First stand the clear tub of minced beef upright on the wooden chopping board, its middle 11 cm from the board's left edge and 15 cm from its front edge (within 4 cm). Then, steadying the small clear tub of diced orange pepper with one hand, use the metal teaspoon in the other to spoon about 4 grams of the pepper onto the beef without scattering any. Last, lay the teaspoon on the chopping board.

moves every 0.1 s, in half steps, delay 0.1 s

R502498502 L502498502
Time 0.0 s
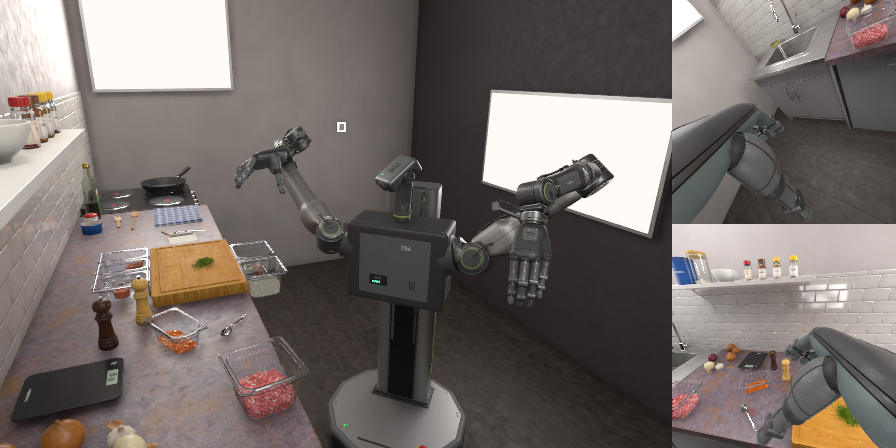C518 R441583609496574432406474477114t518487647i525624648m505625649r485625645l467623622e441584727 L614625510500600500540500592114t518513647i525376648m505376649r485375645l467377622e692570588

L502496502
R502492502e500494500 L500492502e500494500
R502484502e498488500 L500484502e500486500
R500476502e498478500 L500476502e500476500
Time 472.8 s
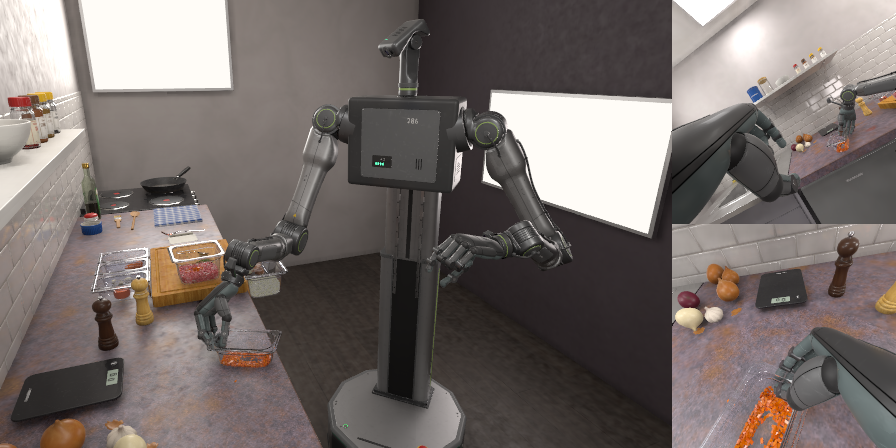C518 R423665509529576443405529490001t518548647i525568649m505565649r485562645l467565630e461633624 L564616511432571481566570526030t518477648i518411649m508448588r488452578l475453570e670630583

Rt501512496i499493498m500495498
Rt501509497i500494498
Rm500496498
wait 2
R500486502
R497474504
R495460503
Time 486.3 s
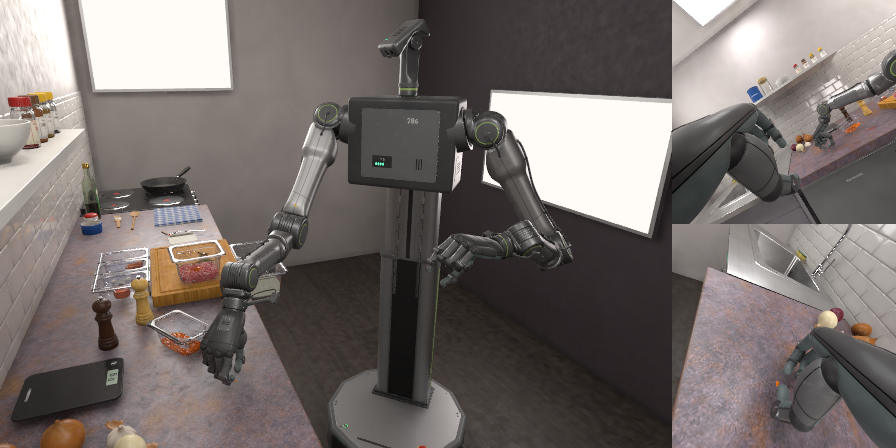C518 R437674484500600500477500403008t520536627i522571629m508552588r488548578l475547571e464615592 L564616511432571481566570526030t518477648i518411649m508448588r488452578l475453570e670629584

R500510502t500503501m500500501r500500501
R499508504t501500501i500502501m500500501r500500501
R499506504t501507497i501494497m500500497r500501498l500500498
Rt500501500i499501500m500499500r499500500l500500501
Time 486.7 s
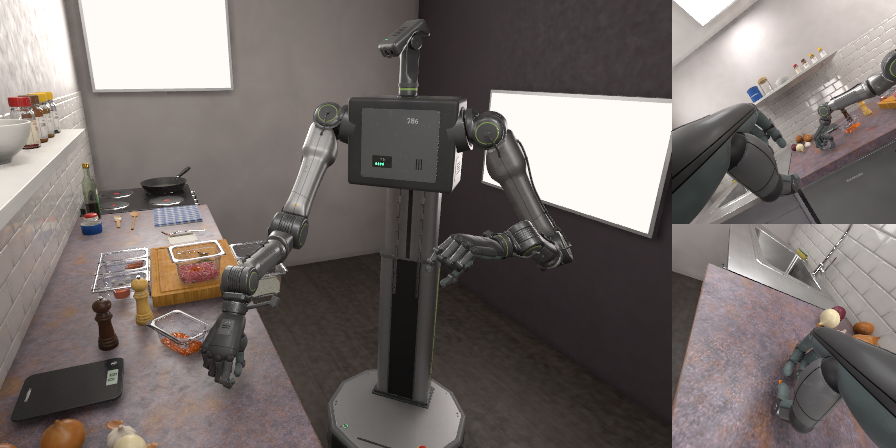C518 R437676484500600500477500403003t521539627i522569628m508552587r488548578l475547570e464615592 L564616511432571481566571526030t518477648i518411649m508448588r488452578l475453570e670629584

Ri499503501m500500501r500500501
Rt499498502
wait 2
R499500504t500501500
R499502504t500503500i500499501
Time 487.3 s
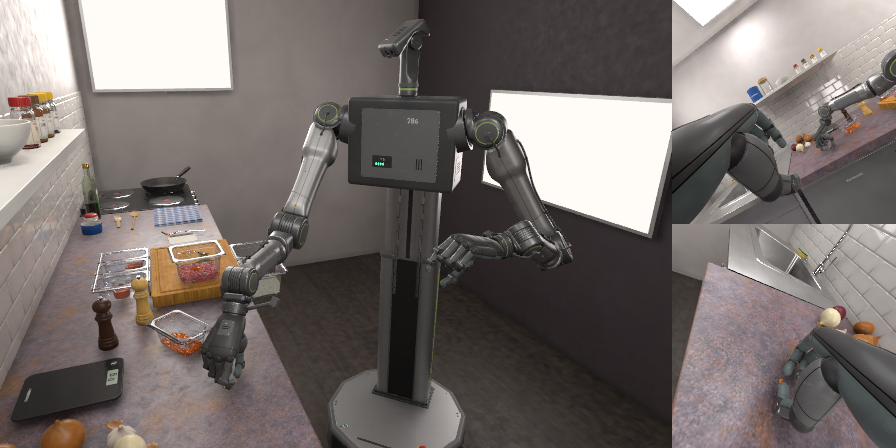C518 R437676484500600500477500403004t520540628i521572629m508552588r488548579l474547571e464615592 L564616511432571481566571526030t518477648i518411649m508448588r488452578l475453570e670629584

R499504504t500503499i500499500
Rt501506498i501495498m500500498r500500498l500500498
Rt500499500i500499500m499500500r499500500l501500500
Rt501503499i501496499m500500499r500500499l501500499
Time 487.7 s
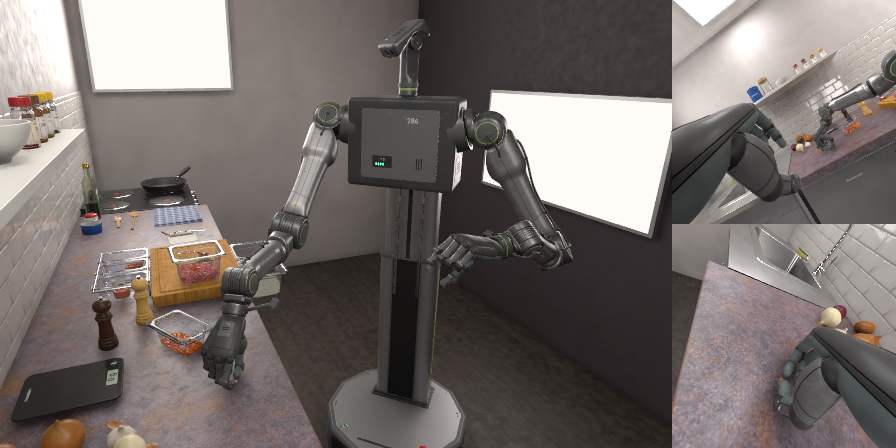C518 R437677484500600500477500403000t521543627i522569629m507552588r488548578l475547570e464615592 L564616511432571481566570526030t518477648i518411649m508448588r488452578l475453570e670629584

Rt500499501i500500501m500500501r500500501l500500501
Rt500502499i500498499r500500499l500499500
Rt500499501i500500501r500500501l500500501
Rt500501500i500499500
Rt501506497i501494497m500500498r500500498l500501498
Rt500499500i499500500m500500501r499500500l501500500
Rt500503499i500497499m500500499r500500499l501500499
Rt499498502i499502502m500500501r500500501l500500501
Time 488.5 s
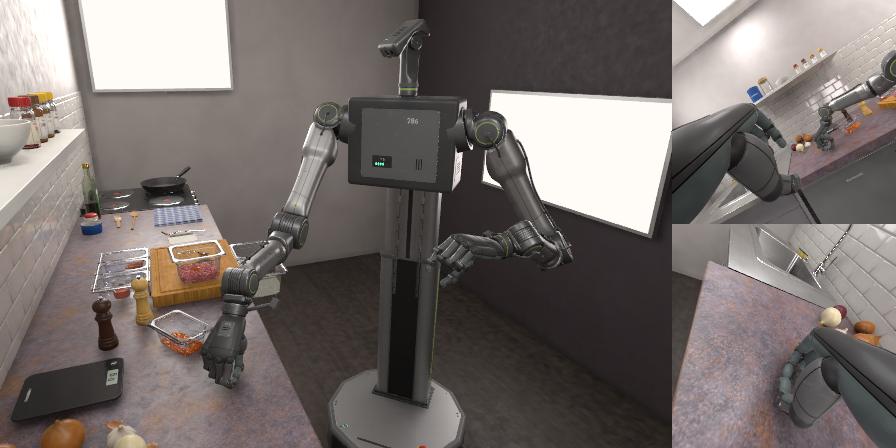C518 R437677484500600500477500403000t521546626i522565629m508552587r488548578l475547570e464615592 L564616511432571481566571526030t518477648i518411649m508448588r488452578l475453570e670629584

Rt500501500i500498499
Rt500499501i500501501m500500501r500500501l500500501
Rt500499501
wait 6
R504496501
R506496499
hold
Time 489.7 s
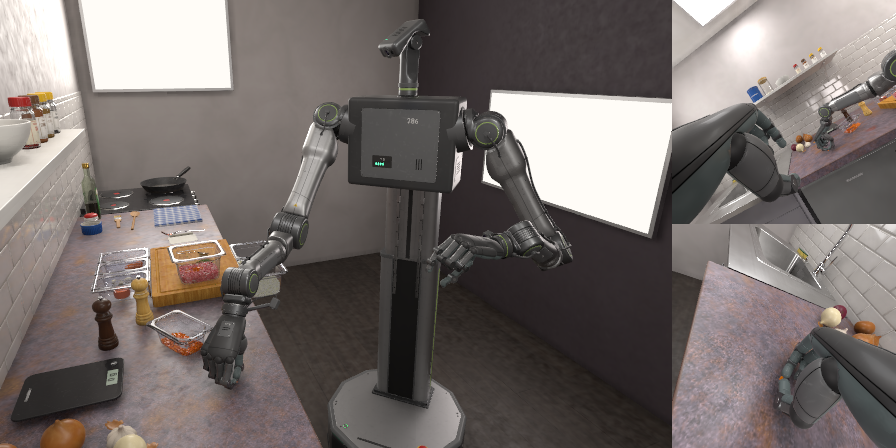C518 R438677484500600500477500403000t521545628i522566630m508552588r488548579l474547571e464615592 L564616511432571481566570526030t518477648i518411649m508448588r488452578l475453570e670630584

R504498501
hold
Rt500501500i500498500
Rt500505500i500495500
hold
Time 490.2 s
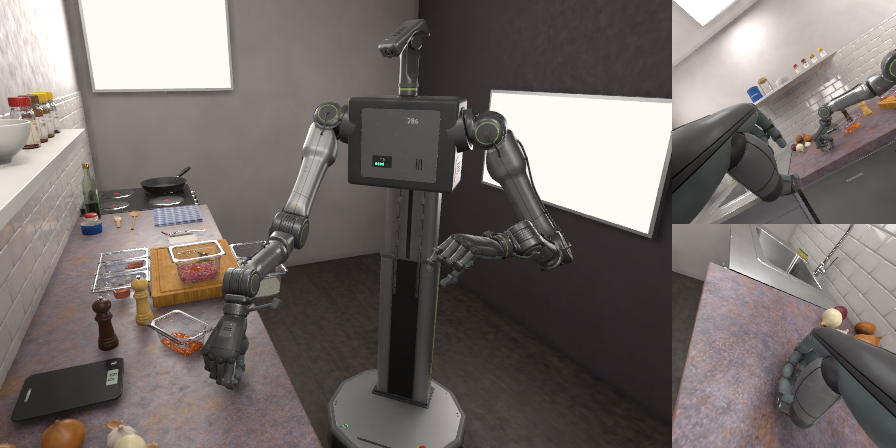C518 R438677484500600500477500403000t521546628i522565630m508552588r488548579l474547571e464614591 L564616511432571481566571526030t518477648i518411649m508448588r488452578l475453570e670629584

Rt500504500i501496500
Rt500504500i501495499
Rt500504500i501495498
Rt500505500
